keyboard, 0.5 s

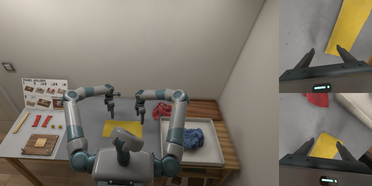R 23 1256 957, 0 99 -12, 32 -11 -94, 98. L -236 1268 1019, -1 98 -19, 41 -17 -90, 98. Base. Camera 1349, 1 70 71, 100 -2 0

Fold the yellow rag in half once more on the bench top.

R> a15 f3 s37 i3 q16 j1 L> d32 f1 s9 i3 q18 j2
